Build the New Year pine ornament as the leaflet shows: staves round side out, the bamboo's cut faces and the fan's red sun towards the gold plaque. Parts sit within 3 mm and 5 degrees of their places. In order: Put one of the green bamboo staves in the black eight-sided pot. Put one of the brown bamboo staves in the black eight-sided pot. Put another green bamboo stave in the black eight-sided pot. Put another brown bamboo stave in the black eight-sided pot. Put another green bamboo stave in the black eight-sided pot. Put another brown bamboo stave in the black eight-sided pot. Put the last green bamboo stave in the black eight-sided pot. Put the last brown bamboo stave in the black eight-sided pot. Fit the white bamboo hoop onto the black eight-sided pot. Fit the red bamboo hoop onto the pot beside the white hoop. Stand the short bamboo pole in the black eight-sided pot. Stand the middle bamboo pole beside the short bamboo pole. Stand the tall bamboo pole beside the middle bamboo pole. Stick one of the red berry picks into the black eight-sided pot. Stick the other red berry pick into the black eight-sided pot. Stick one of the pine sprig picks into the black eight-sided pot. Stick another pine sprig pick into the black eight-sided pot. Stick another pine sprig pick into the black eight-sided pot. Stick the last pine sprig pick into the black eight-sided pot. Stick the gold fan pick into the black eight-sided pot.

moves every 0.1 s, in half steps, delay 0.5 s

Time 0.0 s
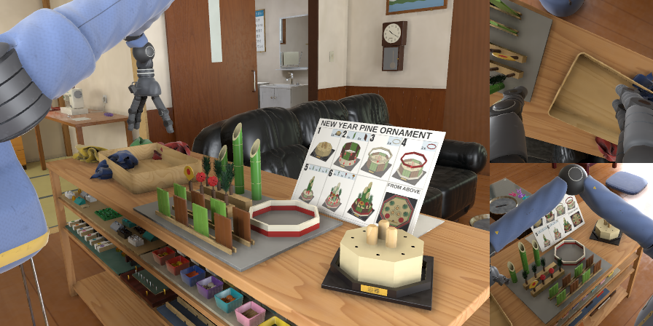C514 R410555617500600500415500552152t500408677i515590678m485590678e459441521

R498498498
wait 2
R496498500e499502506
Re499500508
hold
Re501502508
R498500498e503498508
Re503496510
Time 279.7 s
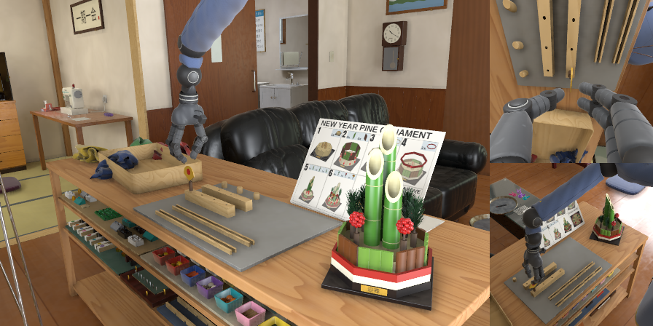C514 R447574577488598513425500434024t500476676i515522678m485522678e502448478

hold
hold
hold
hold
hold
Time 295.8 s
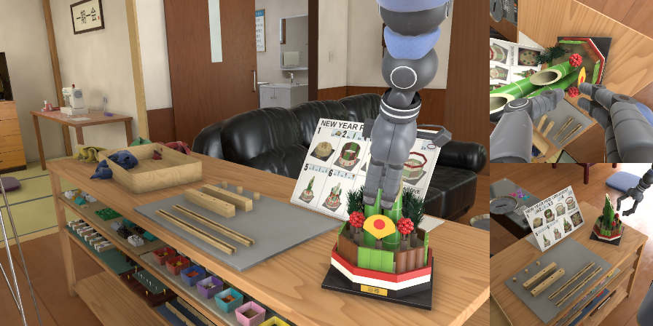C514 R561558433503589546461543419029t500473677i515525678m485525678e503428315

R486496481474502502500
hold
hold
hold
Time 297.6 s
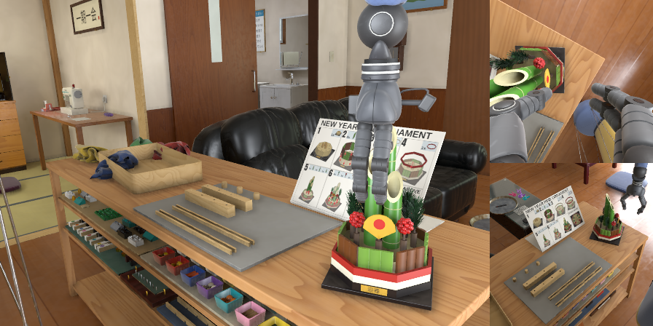C514 R555553420500600500456500410069t500453677i515545678m485545678e513423330

done
